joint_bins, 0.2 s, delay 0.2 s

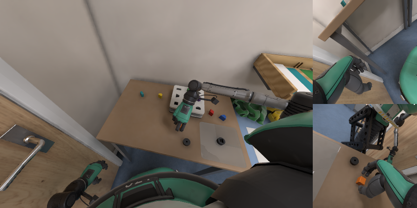R joints 48 66 -67 105 105 -82 -103, 319 -238 839, -1 0 -100, -69 73 0, 36, tips 15 22 124, 24 72 125, 6 73 125, -10 40 66, -22 39 60. L joints -36 32 -7 108 34 -27 -20, 245 238 644, 0 1 -100, -88 47 1, 40, tips 15 -19 125, 21 -74 125, 4 -74 125, -12 -75 122, -27 -77 109. Torso joints 302. Base. Camera 105 -22 1351, 60 -19 -78, -28 -96 2

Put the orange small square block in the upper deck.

128 128 128 128 128 128 128 95 128 128 128 128 128 128 128 128 128 128 128 128 128 128 128 128 128 128 128 128 128 128 107 128 128 128 128 128 128 128 128 128 128 128 128 128 128 128 128 128 128 128
